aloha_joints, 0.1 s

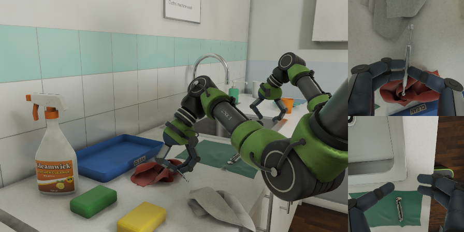R joints 44 14 113 27 -95 145, 456 -516 102, -1 0 -100, -100 -2 1, 39, tips 0 -29 130, 12 27 131, -12 27 131. L joints -34 25 85 -44 -104 -104, 565 -7 43, 2 3 -100, 57 82 4, 3, tips 0 10 127, 12 -10 129, -12 -10 129. Torso joints 680. Base. Camera 184 599 381, 53 -81 -24, -84 -55 1
[-0.590, 0.430, 1.479, -0.766, -1.810, -1.813, 0.02, 0.000, 0.010, 0.127, 0.012, -0.010, 0.129, -0.012, -0.010, 0.129, 0.771, 0.237, 1.966, 0.472, -1.660, 2.527, 0.31, 0.000, -0.029, 0.130, 0.012, 0.027, 0.131, -0.012, 0.027, 0.131, 0.680, 0.000, 0.000, 0.000]

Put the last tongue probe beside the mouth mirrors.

[-0.690, 0.442, 1.462, -0.742, -1.725, -1.898, 0.00, 0.000, 0.006, 0.125, 0.012, -0.005, 0.127, -0.012, -0.005, 0.127, 0.771, 0.237, 1.965, 0.472, -1.659, 2.527, 0.31, 0.000, -0.029, 0.130, 0.012, 0.027, 0.131, -0.012, 0.027, 0.131, 0.680, 0.000, 0.000, 0.000]
